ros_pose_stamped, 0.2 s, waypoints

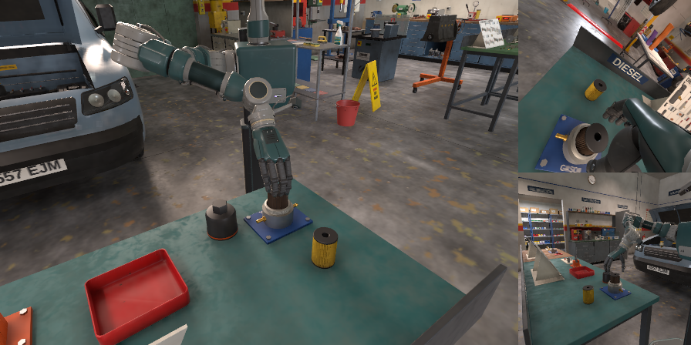R 515 -12 129, 0 -1 -100, 97 23 0, 75, tips 15 1 124, 21 91 125, 4 92 125, -13 94 122, -27 92 108. Base. Camera 1160 -119 531, -86 8 -50, 11 99 -3
pose: {position: {x: 0.5152, y: -0.0124, z: 0.1292}, orientation: {x: 0.622, y: 0.783, z: -0.003, w: 0.001}}
gripper: {position: 0.0750}
thumb: {thumb_x: 0.0151, thumb_y: 0.0014, thumb_z: 0.1243}
index: {index_x: 0.0207, index_y: 0.0910, index_z: 0.1254}
middle: {middle_x: 0.0040, middle_y: 0.0918, middle_z: 0.1253}
ring: {ring_x: -0.0127, ring_y: 0.0938, ring_z: 0.1219}
little: {little_x: -0.0272, little_y: 0.0918, little_z: 0.1082}
base: {forward: 0.0000, left: 0.0000, turn_left: 0.000}

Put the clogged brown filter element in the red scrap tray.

pose: {position: {x: 0.5162, y: -0.0127, z: 0.1000}, orientation: {x: 0.621, y: 0.784, z: -0.002, w: 0.000}}
gripper: {position: 0.0681}
thumb: {thumb_x: 0.0152, thumb_y: 0.0062, thumb_z: 0.1247}
index: {index_x: 0.0207, index_y: 0.0892, index_z: 0.1254}
middle: {middle_x: 0.0040, middle_y: 0.0893, middle_z: 0.1253}
ring: {ring_x: -0.0127, ring_y: 0.0901, ring_z: 0.1219}
little: {little_x: -0.0272, little_y: 0.0909, little_z: 0.1086}
base: {forward: 0.0000, left: -0.0001, turn_left: 0.000}
